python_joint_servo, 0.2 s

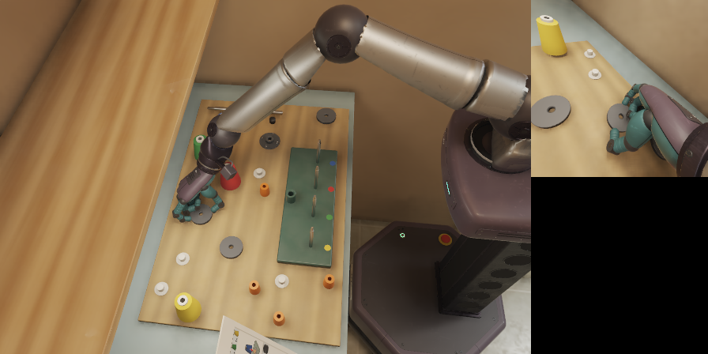R joints 10 75 14 64 48 30 -72, 692 96 808, -16 27 -95, 87 50 0, 33, tips 18 14 108, 16 80 108, 6 44 74, -10 40 66, -21 39 60. Torso joints 746. Base. Camera 420 578 1758, 11 -54 -83, -99 -13 -5
arm.servo_j([0.181, 1.302, 0.242, 1.113, 0.829, 0.517, -1.264])
arm.gripper.move(0.033)
arm.move_thumb(0.018, 0.014, 0.108)
arm.move_index(0.016, 0.080, 0.108)
arm.move_middle(0.006, 0.044, 0.074)
arm.move_ring(-0.010, 0.040, 0.066)
arm.move_little(-0.021, 0.039, 0.060)
torso.move(0.746)
base.move(0.000, 0.000, 0.000)

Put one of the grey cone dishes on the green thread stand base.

arm.servo_j([0.187, 1.307, 0.252, 1.117, 0.834, 0.507, -1.277])
arm.gripper.move(0.030)
arm.move_thumb(0.016, 0.016, 0.111)
arm.move_index(0.016, 0.076, 0.109)
arm.move_middle(0.006, 0.044, 0.073)
arm.move_ring(-0.010, 0.040, 0.065)
arm.move_little(-0.021, 0.039, 0.059)
